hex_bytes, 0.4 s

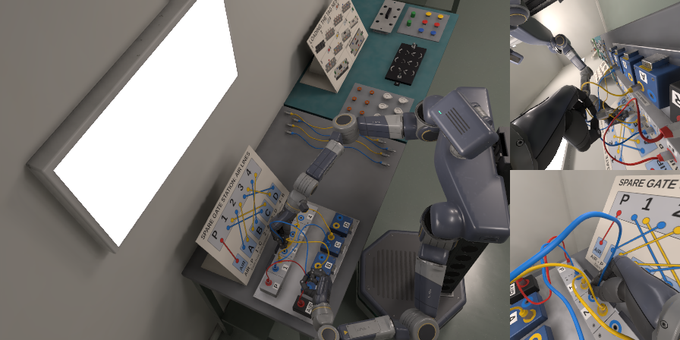R -60 1538 693, 9 80 -60, -99 0 -14, 0, tips 14 42 125, 18 51 126, 7 45 62, -10 43 56, -22 42 51. L 12 1473 559, -65 23 72, -72 10 -68, 0, tips 15 -36 106, 19 -54 108, 7 -45 62, -10 -43 55, -22 -42 51. Base. Camera 1633, -9 83 55, 99 11 0

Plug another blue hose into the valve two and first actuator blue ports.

800800800800800800FFD8008008008008008008008008008008008008008008008E681B82D8187ED801FFF7F28668407F07AB841800800800800800800800800800800800800
